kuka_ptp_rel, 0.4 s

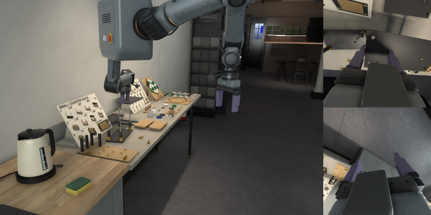R joints -44 118 20 130 -57 -1 145, 336 -364 396, 0 0 -100, 0 -100 0, 94. L joints -6 4 50 98 36 -93 47, 206 613 212, -3 13 -99, 74 67 7, 68. Torso joints 785. Base. Camera -438 -1218 690, 45 85 -26, 89 -46 2

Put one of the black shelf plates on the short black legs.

R: PTP_REL {A1 0.28, A2 -0.16, A3 -0.16, A4 -0.06, A5 -0.20, A6 0.05, A7 -0.21}
L: PTP_REL {A1 0.35, A2 -0.79, A3 0.79, A4 0.44, A5 -0.14, A6 0.23, A7 -0.66}
L: GRIP(58.0)
SET_base({forward -1.1, left -8.4, turn_left 0.48})
